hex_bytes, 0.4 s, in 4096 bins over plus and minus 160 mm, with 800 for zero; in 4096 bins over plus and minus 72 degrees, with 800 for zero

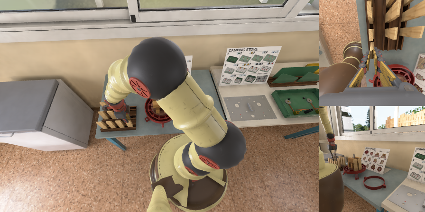R -210 786 321, 0 100 0, -6 0 100, 10. Base. Camera 1706, 0 88 47, 100 0 0

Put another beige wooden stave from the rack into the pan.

6F887F4257FB80986BFF5800800800
